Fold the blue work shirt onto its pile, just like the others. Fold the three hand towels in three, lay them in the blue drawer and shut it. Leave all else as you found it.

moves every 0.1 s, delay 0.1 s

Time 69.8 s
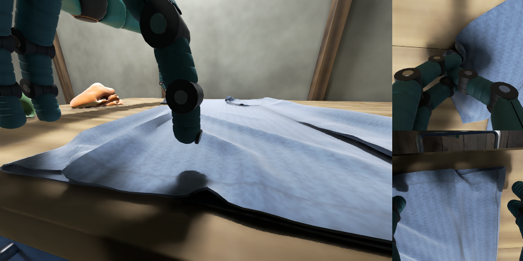C518 R480504273497600501403497522118t500431646i512567647m488566647e556437280 L471504402499600501598502479000t500496640i512496646m488509640e441453334 E525518

R488501503t500507500i500489500m500489500
R490501502t500506500i500487500m500488500
R493502502t500506500i500487500m500487500
R496503501t500507500i500488500m500488500
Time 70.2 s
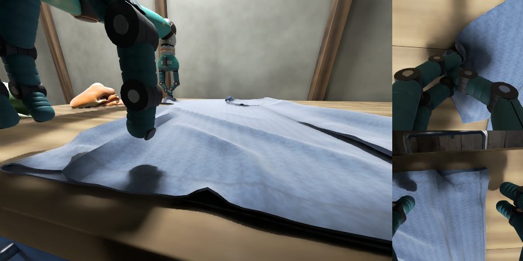C518 R475504275497600500403497522093t500442646i512553647m488551647e551438281 L471504402499600501598502479000t500496640i512496646m488509640e441453334 E525518

R498507500t500508500i500488500m500488500
R499508500t500509500i500488500m500489500
R500505500t500509500i500495500m500495500
Rt500509500i500495500m500496500
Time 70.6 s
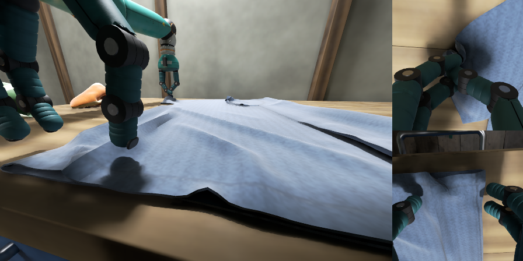C518 R474506275497600501403497522069t500451646i512538647m488537646e549439281 L471504402499600501598502479000t500496640i512496646m488509640e441453334 E525518

Rt500509500
Rt500501500i500498500
R500501500t500501500
R499503500500500501500t500505500i500499500
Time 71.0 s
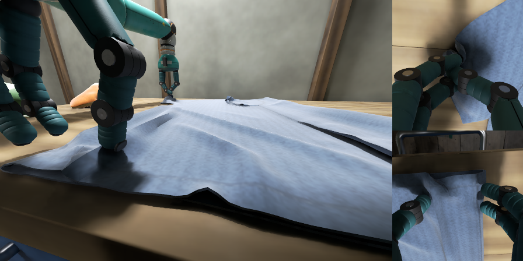C518 R474507275497600501403497522056t500460646i512534647m488534647e549439281 L471504402499600501598502479000t500496640i512496646m488509640e441453334 E525518

R499504500t500505500
R499505500t500505500
R499504500t500509498i500492499m500492499
Rt500502500i500499500m500499500
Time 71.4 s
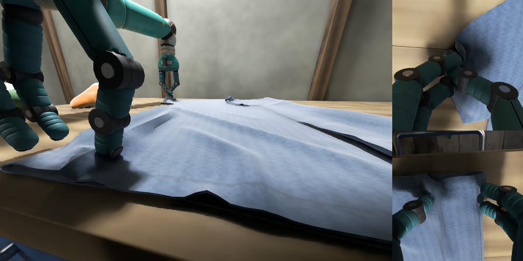C518 R474508275496600501403496522052t500464646i512533647m488533647e549440281 L471504402499600501598502479000t500496640i512496646m488509640e441453334 E525518

Ri500501500m500501500
hold
hold
R500501500
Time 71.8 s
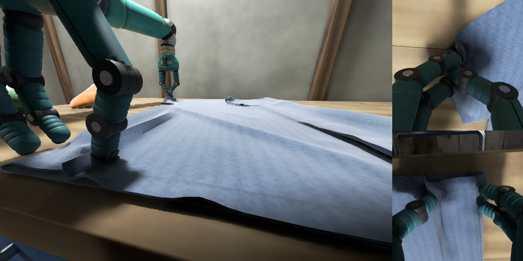C518 R473509275496600501403496522048t500466646i512532646m488532646e549441281 L471504402499600501598502479000t500496640i512496646m488509640e441453334 E525518

R500502500
R500503500
R500503500
R500503500
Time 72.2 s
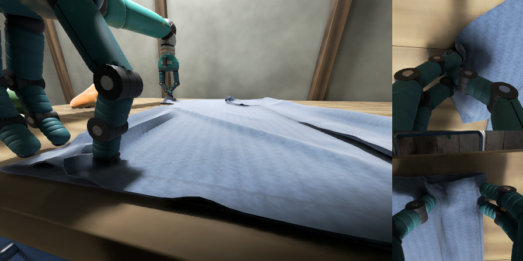C518 R473510275496600501403496522049t500466646i512533646m488533646e549441282 L471504402499600501598502479000t500496640i512496646m488509640e441454334 E525518

R500503500
Rt500499500
R500503500
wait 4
Rt500501500i500499500m500499500
R501503500t500509498i500493499m500493499
R502503499501499501500t500518495i500486497m500486497
